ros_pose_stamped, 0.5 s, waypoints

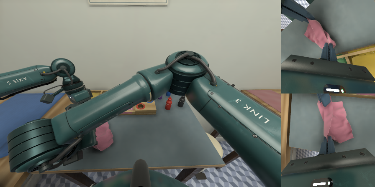R 274 197 54, 40 16 -90, 38 -93 0, 2. L 378 224 75, -24 -19 -95, 59 75 -30, 2. Base. Head 0 37. Camera 116 0 399, 80 0 -60, 0 -100 0
right_pose: {position: {x: 0.2740, y: 0.1969, z: 0.0542}, orientation: {x: -0.957, y: -0.188, z: -0.219, w: 0.041}}
right_gripper: {position: 0.0019}
left_pose: {position: {x: 0.3776, y: 0.2237, z: 0.0750}, orientation: {x: -0.327, y: -0.932, z: 0.132, w: 0.081}}
left_gripper: {position: 0.0021}
base: {forward: 0.0000, left: 0.0000, turn_left: 0.000}
head: {pan: 0.000, tilt: 0.649}

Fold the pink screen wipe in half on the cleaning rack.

right_pose: {position: {x: 0.2745, y: 0.2131, z: 0.0589}, orientation: {x: -0.950, y: -0.217, z: -0.219, w: 0.051}}
right_gripper: {position: 0.0000}
left_pose: {position: {x: 0.3773, y: 0.2435, z: 0.0783}, orientation: {x: -0.289, y: -0.939, z: 0.174, w: 0.061}}
left_gripper: {position: 0.0009}
